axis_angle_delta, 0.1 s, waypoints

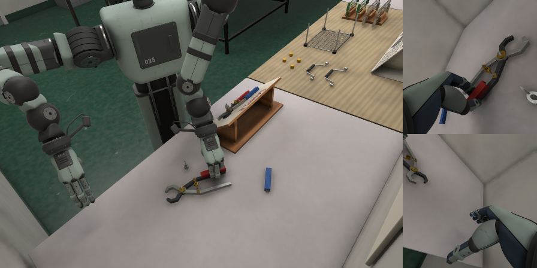R 438 -327 111, 0 -1 -100, 99 11 0, 81, tips 13 -10 103, 18 89 104, 3 89 105, -11 90 102. L 481 11 22, 6 5 -100, -99 12 -6, 11, tips 13 -26 104, 19 -49 105, 7 -49 104, -9 -36 47. Base. Camera 966 -157 675, -69 21 -69, 39 92 -11

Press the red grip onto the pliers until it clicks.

right position: 0.0 0.0 0.0
left position: 0.0 -0.1 -0.7; rotation: 0.98 -0.18 -0.12 1.8; gripper: 0.0; thumb: 0.2 -2.1 -0.7; index: -0.1 0.7 -0.3; middle: -0.2 1.0 -0.5; ring: 0.0 0.0 0.0
base: 0.0 0.0 0.0
